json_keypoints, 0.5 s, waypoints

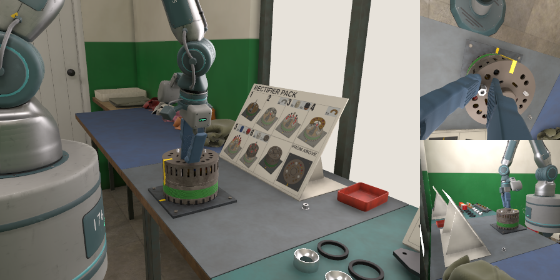R 358 164 136, -8 22 -97, -34 91 23, 17. Camera 328 -632 399, 10 96 -27, 99 -11 0
{"arm": {"points": [368.3, 138.3, 252.4, 364.5, 147.6, 131.4, 352.0, 181.3, 140.0]}}

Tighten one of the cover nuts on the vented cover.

{"arm": {"points": [376.1, 138.9, 252.5, 369.5, 146.3, 131.5, 346.2, 173.7, 140.1]}}
